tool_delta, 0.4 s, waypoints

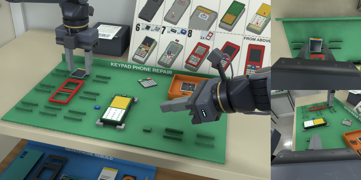R 78 408 596, -80 46 39, 43 0 90, 0. L -153 435 827, 0 100 0, 93 0 -37, 48. Camera 468, 1 52 85, 100 -2 0

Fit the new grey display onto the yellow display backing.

R500500500500500500501 L501499507
